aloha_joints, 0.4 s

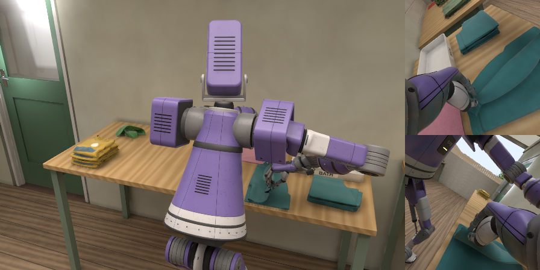R joints 50 80 -60 125 122 -43 -79, 276 -158 89, -7 31 -95, -1 95 31, 0, tips 15 42 122, 21 56 124, 4 58 124, -13 54 121. L joints 98 0 -92 55 88 -63 -30, 528 -99 63, -3 31 -95, -11 95 31, 2, tips 16 -40 123, 21 -57 125, 4 -58 126, -12 -52 122. Torso joints 454. Base. Camera -1021 -357 879, 85 34 -39, 37 -93 -1
[1.710, -0.006, -1.602, 0.958, 1.532, -1.100, -0.529, 0.02, 0.016, -0.040, 0.123, 0.021, -0.057, 0.125, 0.004, -0.058, 0.126, -0.012, -0.052, 0.122, 0.866, 1.388, -1.040, 2.181, 2.129, -0.759, -1.374, 0.00, 0.015, 0.042, 0.122, 0.021, 0.056, 0.124, 0.004, 0.058, 0.124, -0.013, 0.054, 0.121, 0.454, 0.000, 0.000, 0.000]

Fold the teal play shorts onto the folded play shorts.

[1.681, -0.076, -1.614, 0.854, 1.511, -1.088, -0.522, 0.00, 0.017, -0.053, 0.118, 0.020, -0.048, 0.122, 0.004, -0.052, 0.123, -0.012, -0.052, 0.122, 0.774, 1.393, -1.041, 2.090, 2.233, -0.734, -1.606, 0.00, 0.017, 0.052, 0.118, 0.020, 0.049, 0.122, 0.004, 0.056, 0.123, -0.013, 0.055, 0.121, 0.454, 0.000, 0.000, 0.000]
